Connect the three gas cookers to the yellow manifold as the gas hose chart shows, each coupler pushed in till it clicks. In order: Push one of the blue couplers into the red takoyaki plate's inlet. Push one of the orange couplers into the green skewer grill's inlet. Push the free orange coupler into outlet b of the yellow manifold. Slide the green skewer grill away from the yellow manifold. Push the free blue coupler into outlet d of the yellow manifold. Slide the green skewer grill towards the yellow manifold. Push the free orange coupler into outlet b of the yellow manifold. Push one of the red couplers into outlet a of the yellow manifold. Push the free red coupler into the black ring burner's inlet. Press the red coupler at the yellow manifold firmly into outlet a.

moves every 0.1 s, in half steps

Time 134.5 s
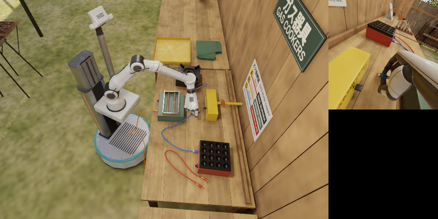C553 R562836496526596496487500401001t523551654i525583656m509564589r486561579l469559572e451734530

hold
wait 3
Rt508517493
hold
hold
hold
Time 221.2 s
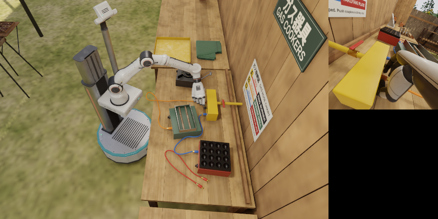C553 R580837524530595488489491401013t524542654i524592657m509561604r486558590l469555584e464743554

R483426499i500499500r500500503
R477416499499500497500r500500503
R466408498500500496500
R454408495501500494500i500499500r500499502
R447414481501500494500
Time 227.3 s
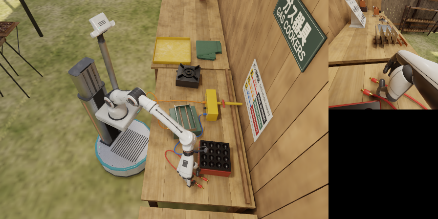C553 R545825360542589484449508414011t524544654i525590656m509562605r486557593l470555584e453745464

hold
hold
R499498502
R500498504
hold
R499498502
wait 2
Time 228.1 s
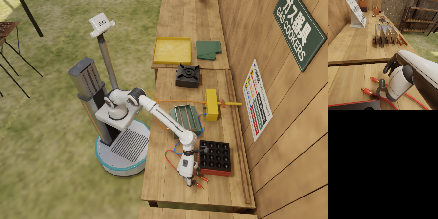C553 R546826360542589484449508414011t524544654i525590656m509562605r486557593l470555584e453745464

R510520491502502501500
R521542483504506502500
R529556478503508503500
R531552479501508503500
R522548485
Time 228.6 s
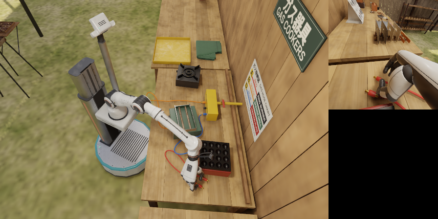C553 R551837355539591484445509417011t524544654i525590656m509562605r486557593l470555584e461760459

R509542493500502500500
R503532499
R499526502
R497520501
R497516501
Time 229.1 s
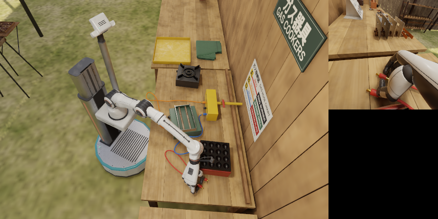C553 R553846354539591484444509418011t525544654i525590656m509562605r486557593l470555584e463766457

R497510501
Rt500499501
hold
Rt500502500i500499501
Rt500505500i500496501
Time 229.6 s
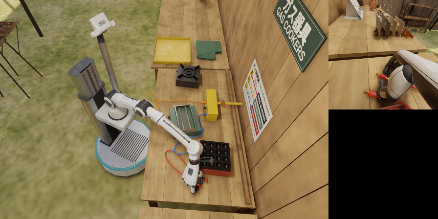C553 R553846354539591483444509418011t524544655i525589656m509562605r486557593l470555584e463766457

Rt500505500
Rt500504500i500496501
Rt500503500i500496501
Rt500498500i501496501
Rt501504497i501495497m500500499r500500499l500500499
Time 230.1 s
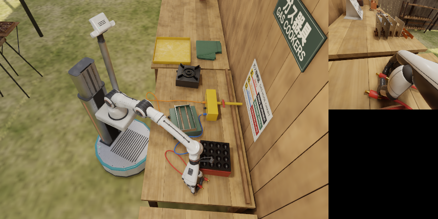C553 R553846354539591483444509418004t524548655i526584657m509562605r486557593l470555584e463767457

Rt501512494i502490494m500500496r500500496l500500497
Rt502518491i502486491m500500495l501501496
Ri502487493m500500495r500500496l501501496
Rt502517492i503485493m500500496r500500496l501501496
Rt502517493m500500496r500500496
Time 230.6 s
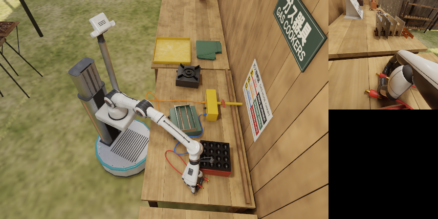C553 R553847354539591483444509418001t525550653i526582655m509562598r486557588l470557579e464767457

Rm500500496r500501496l500501497
Rm500500496r500501496l500501497
Rm500500496r500501496l500501497
R497498501m500500496r499501496l500501497
R496478500
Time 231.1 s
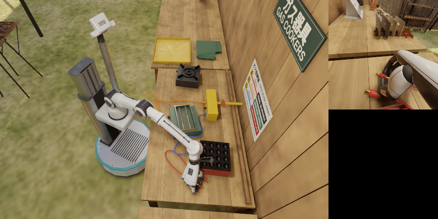C553 R553846354539591484444509418001t525550654i526582655m509562592r486558582l469558574e463767457

R493450501499500497500t502515493i502486493m500501497r499502498l500501498
R487426501493502495500t502512495i502489495m500502498
R480416500491502492500t502510496i502491496r500502499l500501499
R473410501486502487500t501506497i501494497m500501499r500502499
R466404503481504483500t502508496i501492496
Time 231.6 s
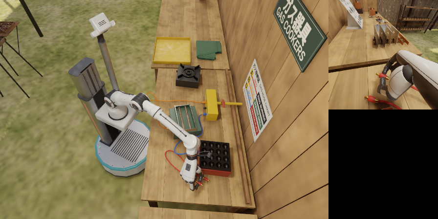C553 R549828354545586476444507418002t525550654i526582656m509564589r486561579l468560572e457751462

R465400505479504482500t501510495i501490495
R466398503479504482500t502513494i502489494
R467398501479504482500t502514493i502487493m500500501
R470404500481504483500t502516493i503486493
R475404498483502484500t502517492i503485492
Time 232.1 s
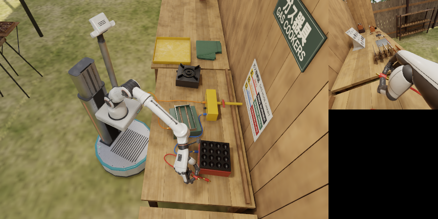C553 R541800353558571459441501419002t525550654i526582655m509564589r486561579l468560572e443732471

R477402497483502484500t502516493i503486493
R479398498486502483500t503516493i503485493
R480396500487502484500t503517492i503484492
R483394499487502484500
R486396498487500484500
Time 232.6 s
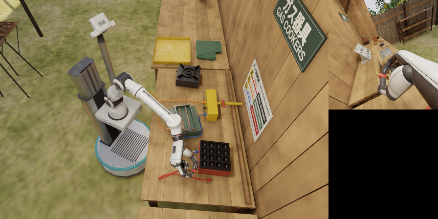C553 R536772352567554450440499420001t524551654i528582656m509564589r486561579l468560572e434724478

R484392497487500484500
R481394498487500484500
R483396499487500484500
R485398500487500484500
R487398501487500484500
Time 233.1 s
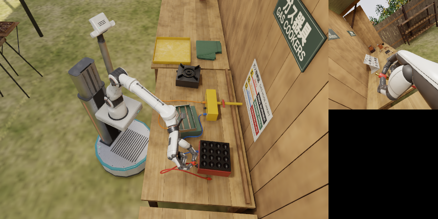C553 R533742351574537444440499420001t524551654i528582656m509564589r486561579l468560572e427719483

R487400501489500484500
R488402502490500487500
R488402503490500487500
R484408506492498488500
R483410508491498490500
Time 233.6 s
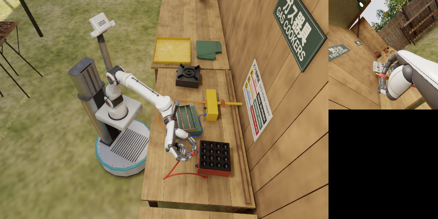C553 R530715351579522442441500419001t524551654i528582656m509564589r486561579l468560572e423717485

R484410511491498490500
R486414511493498491500
R484414511493500491500t504517492i501484491
R484410511493500491500
R484412513493498491500
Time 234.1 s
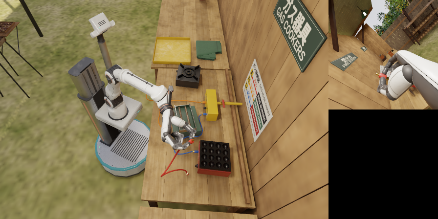C553 R526691353581512442442500419001t525551654i526582656m509564589r486561579l468560572e422717486

R483412514493498491500
R479414524493498491500
R475416537494496493500
R471420553495496496500
R467426566497496497500
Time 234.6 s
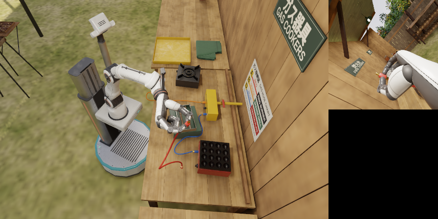C553 R521668361583503444444499417001t525551654i526582656m509564589r486561579l468560572e419715489

R465430574497494497500
R465434576499494497500
R466438579501494498500
R466438588498492499500
R470448589498490499500
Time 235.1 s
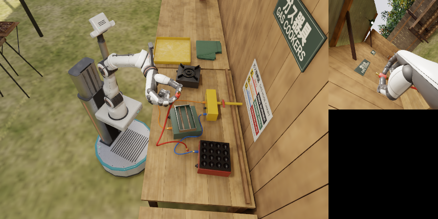C553 R512650383586500448448500414001t525551654i526582656m509564589r486561579l468560572e408711500

R475456592500490500500
R481466594502490501500
R485472598501488503500
R488480602501486503500
R489486600501486503500
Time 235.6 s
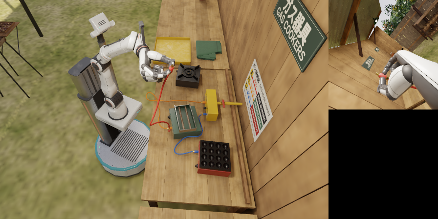C553 R507641411590500457457500410001t525551654i526582656m509564589r486561579l468560572e395711510

R493490597501484503500
R494492598501484503500
R499494598501484503500
R501496603501482503500
R505498605501480503500
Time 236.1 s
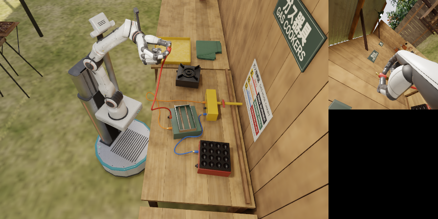C553 R505639439595501469469500405001t525551654i526582656m509564589r486561579l468560572e382712513

R506500601501480503500
R513502601501478503500
R514504602499474502500
R520510598499472502500
R526516594501470503500
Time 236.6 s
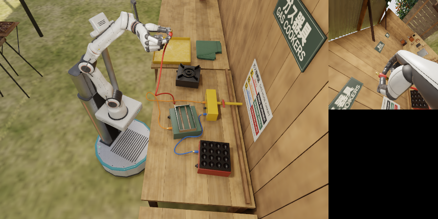C553 R508639467599502487487499401001t525551654i526582656m509564589r486561579l468560572e375714508

R532518597501468503500
R535520596500468500500
R541522592500468500500
R544524589499466502500
R541526590500464500500
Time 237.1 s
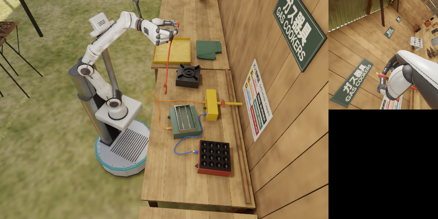C553 R518645495599503515515500401001t525551654i526582656m509564589r486561579l468560572e373714503

R537524586500466500500
R532522577500470500500
R528518567500474500500
R523514553500480500500
R519510541500484500500
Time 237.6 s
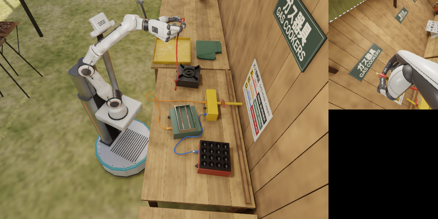C553 R526650516592502538538500408001t525551654i526582656m509564589r486561579l468560572e374714502

R511506524500490500500
hold
hold
R499500497499498502500
hold
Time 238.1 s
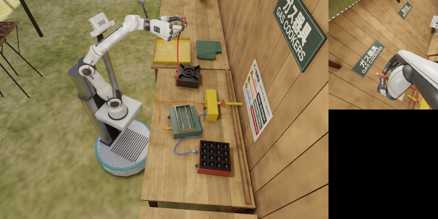C553 R528651519591502542542499409001t525551654i526582656m509564589r486561579l468560572e374714502

hold
Rt503516493
hold
R500500496
R501500494
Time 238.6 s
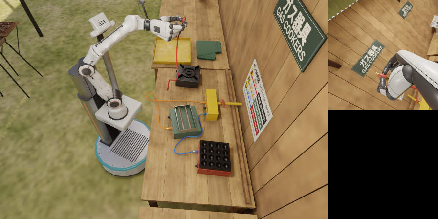C553 R528651519590503543543499410001t526551654i526582656m509564589r486561579l468560572e374714502

hold
hold
hold
hold
B496504500
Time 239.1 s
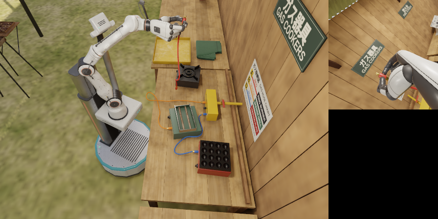C553 R528651519590503543543499410001t526551654i526582656m509564589r486561579l468560572e374714502

B488511500
B479519500
B470527500
B463534500
B457539500
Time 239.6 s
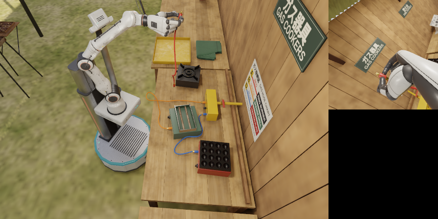C553 R522652535590503543543500410001t526551654i526582656m509564589r486561579l468560572e368714519

B455541500
B454542500
B456541500
B459537500
B464532500
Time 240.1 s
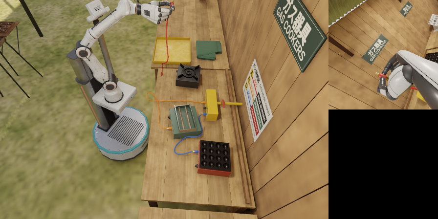C553 R512651564590503543543499410001t526551654i526582656m509564589r486561579l468560572e357714550

Rt502516493i503483490 B473525500
B482517500
B491508500
hold
hold
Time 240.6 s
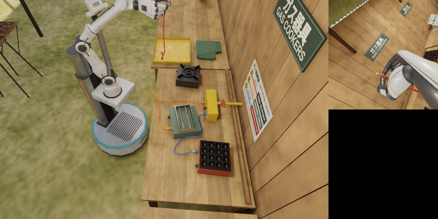C553 R507651578591503542542499409001t526551654i526582656m509564589r486561579l468560572e353714561

hold
hold
hold
hold
hold
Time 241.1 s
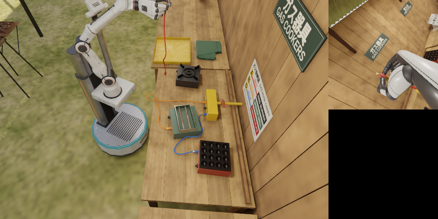C553 R507651578590503543543499410001t525551654i526582656m509564589r486561579l468560572e354714561

hold
hold
hold
hold
hold
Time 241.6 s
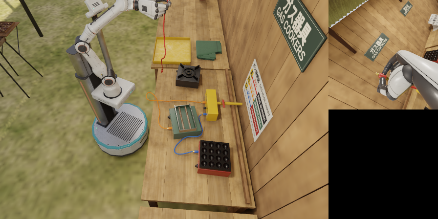C553 R507651578590503543543499410001t525551654i526582656m509564589r486561579l468560572e354714561

hold
hold
hold
hold
hold
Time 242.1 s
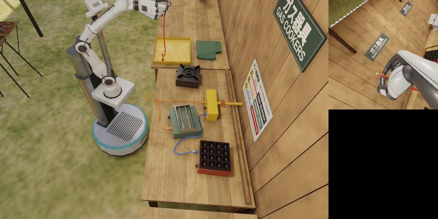C553 R507651578590503543543499410001t525551654i526582656m509564589r486561579l468560572e354714561

hold
hold
hold
hold
hold
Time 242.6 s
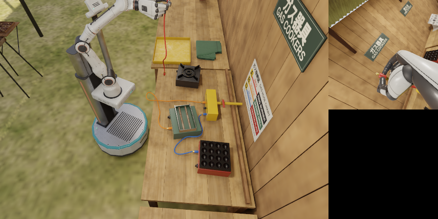C553 R507651578590503543543499410001t525551654i526582656m509564589r486561579l468560572e354714561

hold
hold
hold
hold
hold
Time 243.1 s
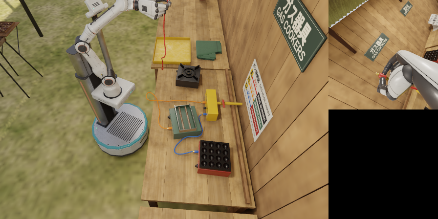C553 R507651578590503543543499410001t525551654i526582656m509564589r486561579l468560572e354714561

hold
hold
hold
hold
hold
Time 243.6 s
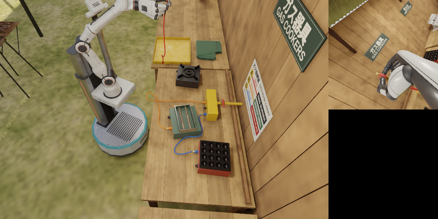C553 R507651578590503543543499410001t525551654i526582656m509564589r486561579l468560572e354714561

hold
hold
hold
hold
hold
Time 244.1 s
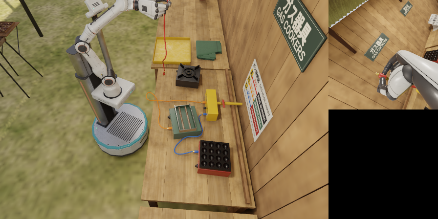C553 R507651578590503543543499410001t525551654i526582656m509564589r486561579l468560572e354714561

hold
hold
hold
hold
hold
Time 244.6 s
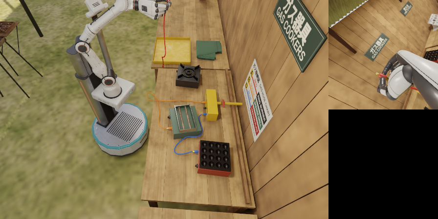C553 R507651578590503543543499410001t525551654i526582656m509564589r486561579l468560572e354714561

hold
hold
hold
hold
hold
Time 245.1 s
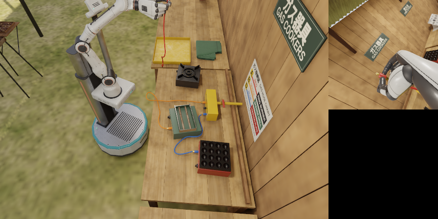C553 R507651578590503543543499410001t525551654i526582656m509564589r486561579l468560572e354714561

R499524497
R499552497
R499564497
R499564497499500502500
R500568496
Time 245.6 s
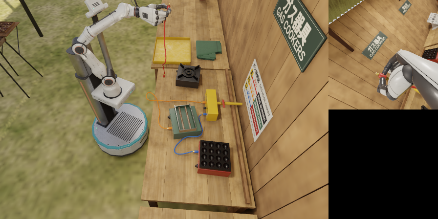C553 R507664577590503543543499410001t525551654i526582656m509564589r486561579l468560572e347716559

R502568496498500504500t502515494i504482489
R502570496498500506500
R502576494497500507500
R505578493496500509500
R505584493495500511500
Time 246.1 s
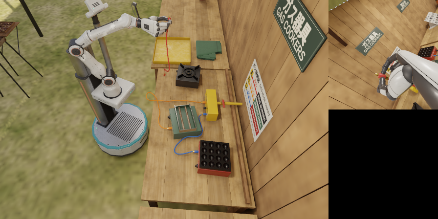C553 R508685576590508543543499410001t525550655i531581656m509564589r486561579l468560572e341719559

R508584492494500513500
R511584490494500513500
R514584489494500513500
R514584489494500513500
R517586486495502515500
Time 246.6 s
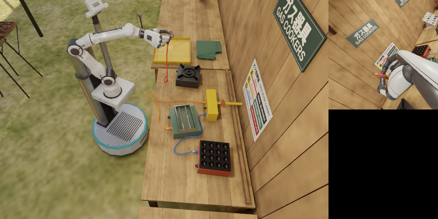C553 R511709574589520542543499410001t525550655i531581656m509564589r486561579l468560572e340719560

R521586483495504515500
R525588478495508517500t503516493
R526588474494510519500
R529588473494510519500
R531588474495510517500
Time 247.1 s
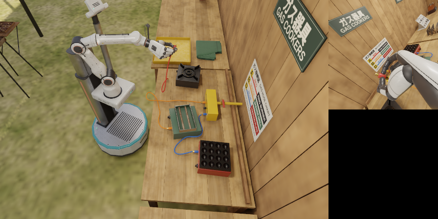C553 R518734568587536535537501407001t526550655i531581656m509564589r486561579l468560572e347716562

R534590473494510519500
R534588473494512519500
R534590471494512519500
R535588469492510518500
R536590468494512519500t504516493
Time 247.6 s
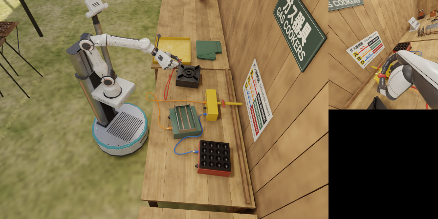C553 R528761560581553524528500404001t526550655i531581656m509564589r486561579l468560572e363712565

R535592469494512519500
R538594473494512519500
R541594472494512519500
R542594473496512520500
R544592473497514523500
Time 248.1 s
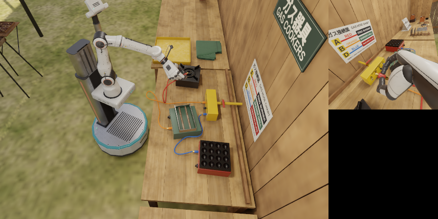C553 R539788552572568513518500402001t527550655i531581656m509564589r486561579l468560572e388711567

R545584476497514523500
R547584477496514524500
R548586475496514524500
R548588475499514523500
R549584478499514522500
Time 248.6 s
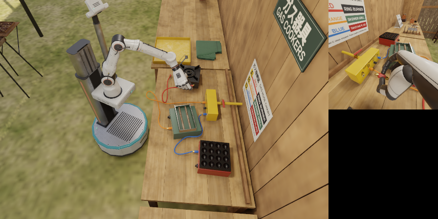C553 R551811545556583503506500400001t527550655i531581656m509564589r486561579l468560572e418720570

R547580481498512519500t504517492
R546572485499510517500
R544566484499510513500
R538552488500508509500
R527538492500504504500t500519490i499483491
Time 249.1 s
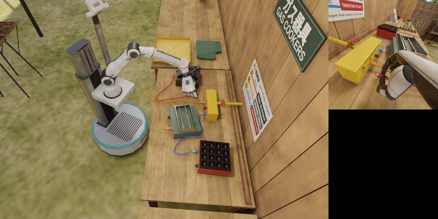C553 R563832540540592497495499400001t527550655i531581656m509564589r486561579l468560572e441737570

R515516496499502502500
hold
Rt501517491i498485491
Rt501513494i498489494m500500499r500500499
Rt501508496i499492496r500501499
